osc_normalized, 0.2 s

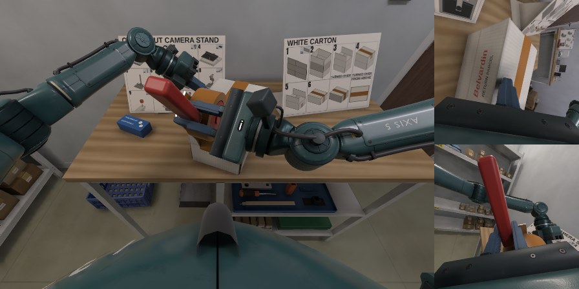R 363 58 1155, 39 92 0, 76 -32 57, 22. L 591 32 1054, 6 -75 -66, -27 -65 71, 0. Base. Head 0 48. Camera 108 0 1355, 67 0 -74, 0 -100 0

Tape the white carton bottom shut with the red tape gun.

[-0.027, -0.006, 0.028, 0.000, 0.000, 0.000, 1.00, 0.000, 0.000, 0.000, 0.000, 0.000, 0.000, 1.00, 0.000, 0.000, 0.000, 0.000, 0.000]
